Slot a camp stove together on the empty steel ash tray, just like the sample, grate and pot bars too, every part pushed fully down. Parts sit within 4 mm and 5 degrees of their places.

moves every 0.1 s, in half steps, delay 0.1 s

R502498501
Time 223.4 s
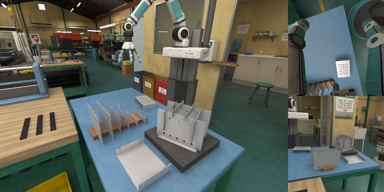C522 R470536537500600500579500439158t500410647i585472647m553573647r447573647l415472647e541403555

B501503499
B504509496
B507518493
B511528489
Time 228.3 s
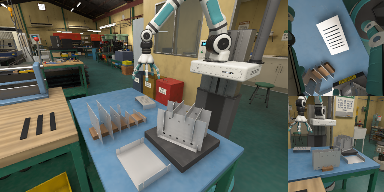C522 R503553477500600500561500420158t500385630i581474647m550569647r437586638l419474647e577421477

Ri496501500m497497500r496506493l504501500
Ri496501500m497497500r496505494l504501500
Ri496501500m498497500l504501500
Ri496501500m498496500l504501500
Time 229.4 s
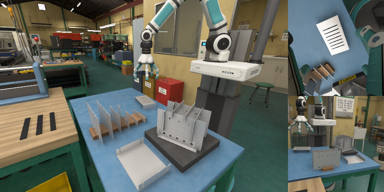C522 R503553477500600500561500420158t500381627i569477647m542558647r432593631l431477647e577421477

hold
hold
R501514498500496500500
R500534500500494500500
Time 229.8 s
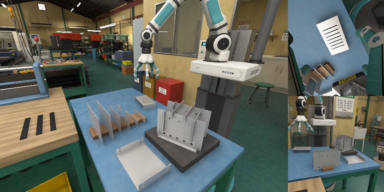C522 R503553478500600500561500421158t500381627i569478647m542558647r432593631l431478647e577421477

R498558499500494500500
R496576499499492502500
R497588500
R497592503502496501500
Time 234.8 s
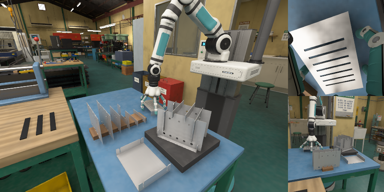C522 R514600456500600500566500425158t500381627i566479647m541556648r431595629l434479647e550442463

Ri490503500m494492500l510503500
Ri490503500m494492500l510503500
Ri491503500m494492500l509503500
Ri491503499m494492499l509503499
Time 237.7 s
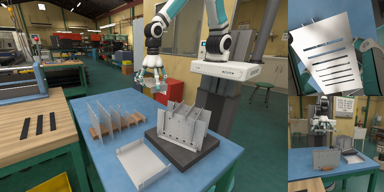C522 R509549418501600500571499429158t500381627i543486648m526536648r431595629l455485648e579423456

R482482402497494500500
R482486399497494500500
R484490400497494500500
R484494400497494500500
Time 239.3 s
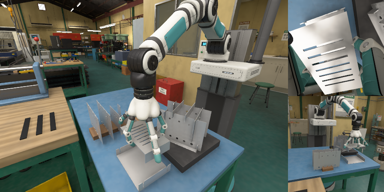C522 R499579347503600497579496439158t500381627i543486648m526535648r431595629l455485648e559470416

R502554501
R502536501
R500516503
hold
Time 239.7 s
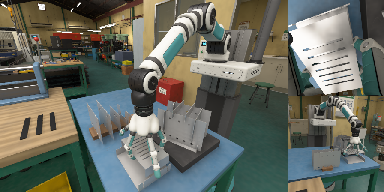C522 R499589347503600497579496439158t500381627i543486648m526535648r431595629l455485648e558475414

hold
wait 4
R499494504
hold
hold
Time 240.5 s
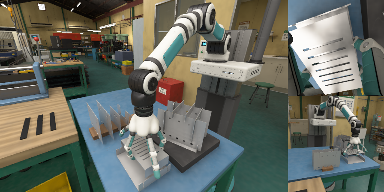C522 R499589347503600497579496439158t500381627i543486648m526535648r431595629l455485648e558475414

hold
R499498504
R496500505
R496502505
R499502504
R500504503
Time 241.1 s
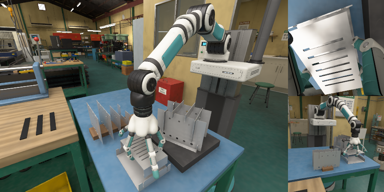C522 R498590347503600497579496439158t500381627i543486648m526535648r431595629l455485648e557476414

R500508503
R498508506
R496506507500500500500
R498504506
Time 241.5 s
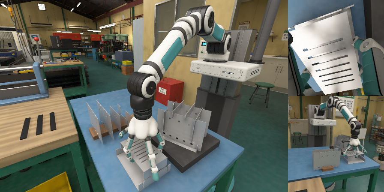C522 R498592348503600497579496439158t500381627i543486648m526535648r431595629l455485648e557478414

R500506503
R502512501505500504500
R503520500509500505500
R503522500
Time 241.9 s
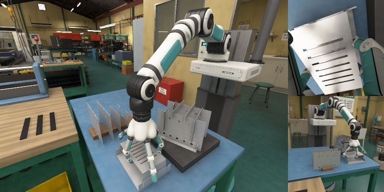C522 R497595348501600500579499439158t500381627i543486648m526535648r431595629l455485648e557482413

R502518501
R502510504
R500504503
R500500503
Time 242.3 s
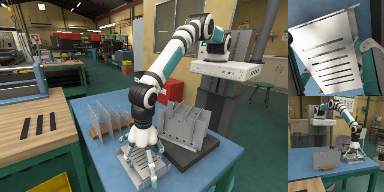C522 R498599348501600501579500439158t500381627i543486648m526535648r431595629l455485648e557485412

hold
hold
Ri509497501m506508501l491497501
hold
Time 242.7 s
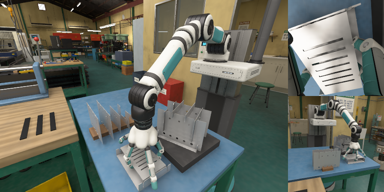C522 R497600348501600501579500439158t500381627i544486648m527536648r431595629l454485648e557485412

Ri509497501m506508501l491497501
R502500504i510497500m506508500l490497500
Ri508497500m505508500l491497500
Ri507498499m504506499l493498499
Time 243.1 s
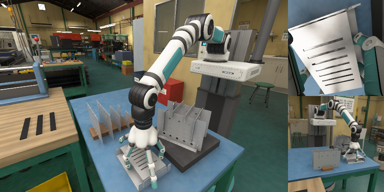C522 R498600348501600501579500439158t500381627i556482649m534547649r431595629l442481649e557485412

Ri506498499m504505499l494499499
Ri505498499m503505499l495499499
Ri506498499m504505499l495499499
Ri505498499m503505499l497499499
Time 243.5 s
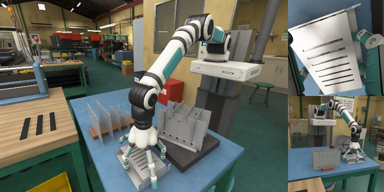C522 R498600348501600501579500439158t500381627i562480648m538553648r431595629l436479648e557485412

Ri504499499m502503499l498499499
Ri502499499
R502494501m501501499
R500482503
R502464504
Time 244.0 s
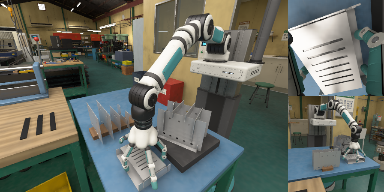C522 R498599348501600501579500439158t500381627i566479647m541556647r431595629l434478647e557484412

R502442504
R502428501
R493432496
R484446491
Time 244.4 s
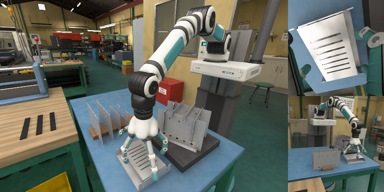C522 R498587348500600501579500439158t500381627i566478647m541556646r431595629l434478647e558475414

R487470494
hold
hold
hold
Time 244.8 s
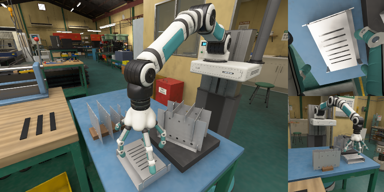C522 R495582346501600501579500439158t500381627i566478647m541556646r431595629l434478647e558476414

Rt500501501i503499500m501501500r501499501l497499500
Rt500508507i515495499m503505501r505494506l487496499
Rt500518514i528491494m507510501r510486512l474492495
Rt500524516i538488486m507510501r514481514l462488486
Rt500521513i533489483m509512500r512483512l466489483
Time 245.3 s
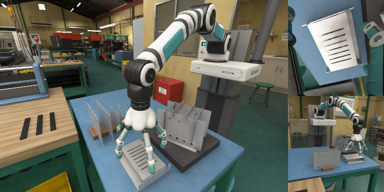C522 R495582346501600501579500439158t500398640i592470642m547565647r439584640l409471643e558476414

Rm506508499
Ri509497493
hold
Rl498499499
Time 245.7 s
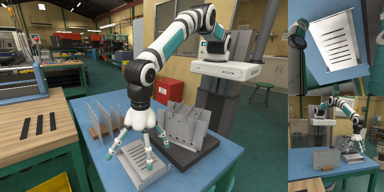C522 R495582346501600501579500439158t500410647i612463630m553573647r447573646l388464630e558476414

R500484503t500503500m498497500r502497500
R500464503t500507500m496494500r504494500
R500438503t500510500m494492500r506492500
R500418503t500510500m494492500r506492500
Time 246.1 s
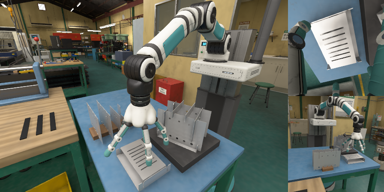C522 R495575346501600501579500439150t500417647i612463629m549567647r451567647l387463629e559472415

R497402503500502500500t500508500m494492500r506492500
R496396505500504500500t500506500m494491500r506491500
R492400512500510500500t500505500m494491500r506491500
R483416525498522499500t500505499m494491500r507491500
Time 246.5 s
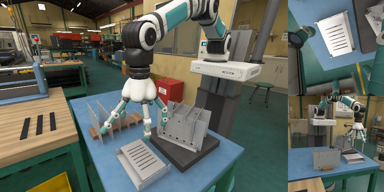C522 R494553347500600501576500435126t500427647i612463629m541557647r459557647l387463629e561462418

R475442534500530497500t500506499m493491500r507491500
R473470537500532497500t500507500m493491500r507491500
R471490536498534499500t500508500m493491500r507491500
R471498536498536499500t500509500m493491500r507491500
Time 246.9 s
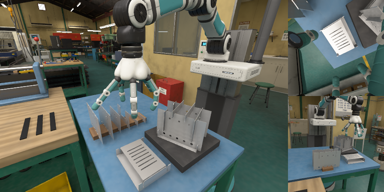C522 R488545354501600499559499419103t500435647i612463629m534546647r467546647l387463629e559458423

R473502537498534499500t500509500m493491500r507491500
R473504537497534500500t500508500m493490500r507490500
R474504536497534500500t500508500m493490500r507490500
R474506536497536500500t500509500m493490500r507490500
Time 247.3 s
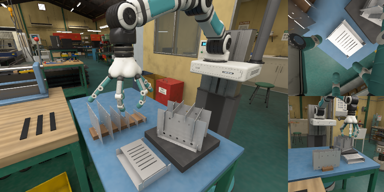C522 R482547361502600497535497406078t500445647i612463629m526535647r475535647l387463629e556458427

R472508534500536500500t500511500m493490500r507490500
R470508535500534500500t500511500m493490500r507490500
R471510533497534500500t500511500m493490500r507490500
R471512536497534500500t500511500m493490500r507490500
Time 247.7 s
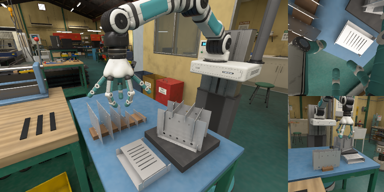C522 R475549367501600496509496400051t500459647i612463629m518524647r483524647l387463629e553459430

R471512539497534500500t500511499m496495499r504495499
R471512539499534502500t500511500m496495499r504495499
R473510537499534502500t500511500
R473510537499536502500t500511500
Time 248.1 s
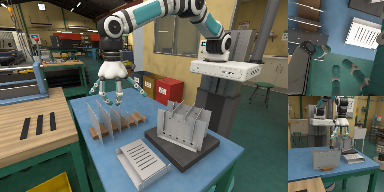C522 R469552375499600495482495402031t500472647i612463629m512517647r488517647l387463629e550459433

R471510536499536502500t500503498i499500501m497496498r503496498l501500501
R471512536499534502500t500501500i501500500m500499500r500499500l501500500
R473514537497534500500t500502500
R474514536497534500500t500505499i499501501m499498499r501498499l501501501
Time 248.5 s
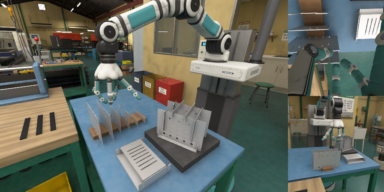C522 R462555383497600494457493410024t500477646i613463629m511515646r489515646l389464631e547461436

R473512537499534502500t500500501i499500500m500501500r499501500l498500498
R473510537500534503500t500499500i501500499r500501500
R474512536499536502500t500504498i502499498m498497499r502497499l498499498
R474514533499536502500t500501500i504499497m501501501r499501501l496499496
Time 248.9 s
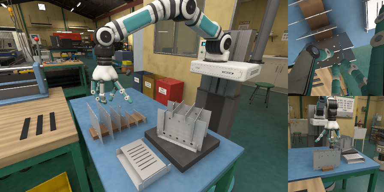C522 R456558390495600494434492425023t500479646i610464632m511515646r489515646l391465633e545463439

R474514530499532502500t500503499i503499497m499499499r501499499l497499497
R476514530499530502500t500505498i499500500m497496498r503497498l499500499
R482516527500526503500t500499501i501499499m501502501r499502501l498499498
R491522516500516503500
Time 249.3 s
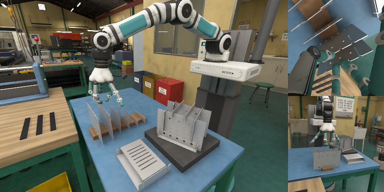C522 R450562396493600495419491442016t500484644i611464631m509513645r491513645l392465634e542466441

R498518509499506502500l495498495
Rt500499501l496499496
hold
Rl496499496
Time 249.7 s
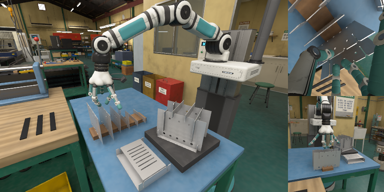C522 R450564397492600495417490444024t500480647i612463629m512516647r488516647l392465633e541467442

Rl496499496
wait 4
R502522501500502500500t500504500m498497500r502497500l496498496
R502544501t500505500m497496500r503496500
R500550500t500505500m497496500r503496500
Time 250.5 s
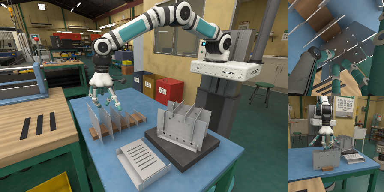C522 R450570397492600495417491445019t500483647i612463629m510515647r490515647l391464632e540470441

R500540500t500506500m497495500r503495500
R502522501t500505500m497495500r503495500
R502504501t500506500m497495500r503495500
Rt500506500m496495500r504495500
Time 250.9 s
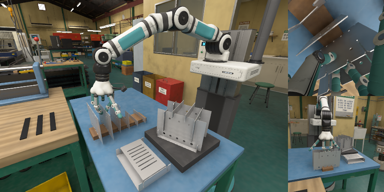C522 R449575397492600495417490445007t500489647i612463629m507509647r493509647l390464632e539473440

Rt500506499m496495500r504495500
Rt500503499m495494501r505494501
Rt500505497i500501500m496495496r504495496l498500498
Rt500510494i497502503m493492492r507492492l501501501
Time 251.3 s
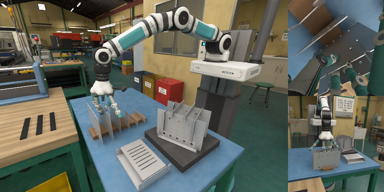C522 R449575397492600495417490445001t500492647i612463630m506507650r494507650l390464632e539473440

Rt500514491i494502506m491490489r509490489l504501504
Ri494502505l506502505
Rt500513492i494502505m491489491r509489491l506502504
Ri493502505l505502504
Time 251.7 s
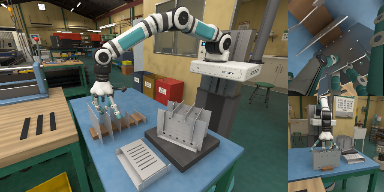C522 R449576397492600495417491445000t500494646i604466637m506507647r494507647l396466637e539473440

Rl505502503
R502494501i498500501l506502504
R502492501l504501502
Rt500513492i503499498l505501503
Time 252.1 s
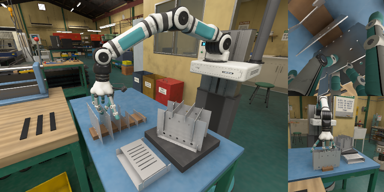C522 R449575397492600495417490445000t500494646i596468643m506507647r494507647l402469641e539473440

hold
Rr509489492l504501502
hold
R502488501t500517489m489486489r511486489
R502476501t500518488m488485488r512485488l502501501
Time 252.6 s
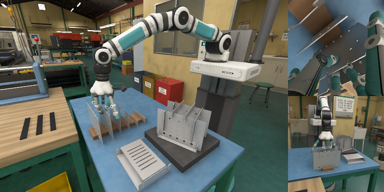C522 R449575397492600495417491445000t500494646i598468642m506507647r494507648l407470644e540472440

R504464495l503501501
R512454486
R523454467
R536462447
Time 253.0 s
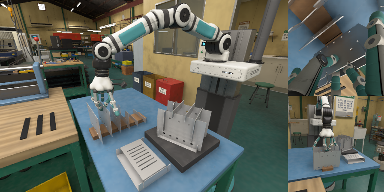C522 R451568394492600495417490445000t500495646i598468642m506507647r494507648l410471645e542468439

R546474429
R550478419
R553482416
R555486416
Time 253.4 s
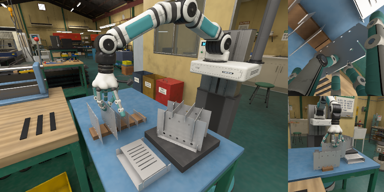C522 R461563378492600495417490445000t500495646i598468641m506507647r494507648l410471645e548465432

R555490416
R555492416
R554496417
R553498419
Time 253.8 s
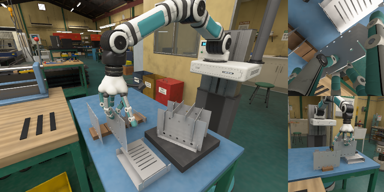C522 R473562359492600495417490445000t500495646i598468641m506507647r494507648l410471645e553467423

R549500426
R541504438
R530506454
R521506470
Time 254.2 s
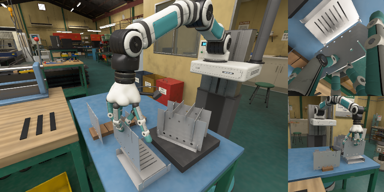C522 R483563343492600495417491445000t500495646i598468641m506507647r494507648l410471645e557473416

R513502485
hold
R500496503
hold
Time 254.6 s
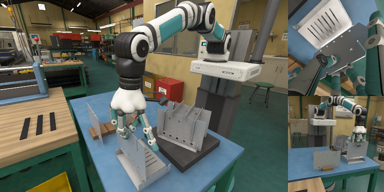C522 R485564339492600495417490445000t500495646i598468641m506507647r494507648l410471645e557475415

hold
hold
hold
R500496506
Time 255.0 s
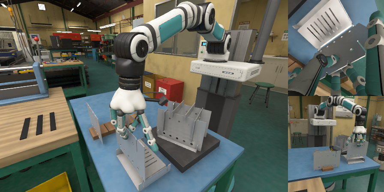C522 R485564339492600495417490445000t500495646i598468641m506507647r494507648l410471645e557475415

hold
hold
hold
R502506504499500504500
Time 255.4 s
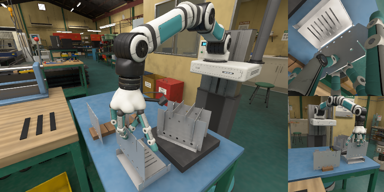C522 R485565340492600495417490445000t500495646i598468641m506507647r494507648l410471645e557475415

R503518505498500506500
R505518504
R503512505499500502500
R505506507t500518487m489485489
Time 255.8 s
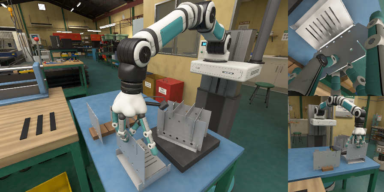C522 R485569340489599494417488445000t500495646i598468641m506507647r494507648l410471645e558474415

R508500509
R508498509
R508496507
R505500504
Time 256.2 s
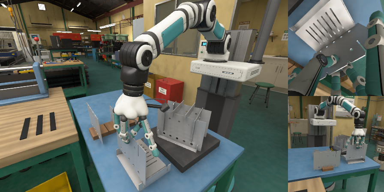C522 R486570341489599494417487445000t500495646i598468641m506507648r494507648l410471645e558471415

R502502504
R499508504
R497512503
R499518502
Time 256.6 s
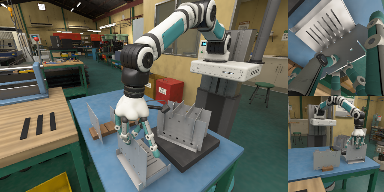C522 R486572341489599494417487445000t500495646i598468641m506507648r494507648l410471645e558473415

R499520502
R500516503
R500508503
R500502503
